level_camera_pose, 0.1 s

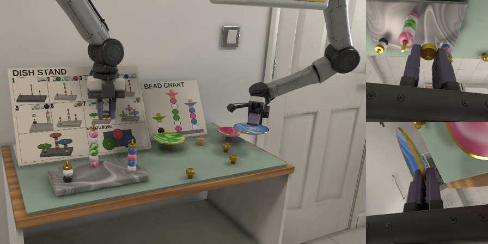R 271 388 1293, -26 44 -86, 12 90 42, 4. L -199 299 1021, 0 100 -1, 94 0 33, 20. Base. Camera 1304, 2 29 96, 100 -5 0
R568597573474544414512590542004 L450575505500600499594500533020 B500500500

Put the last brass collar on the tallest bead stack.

R568597573474544414512590542000 L445573500500600499590500544000
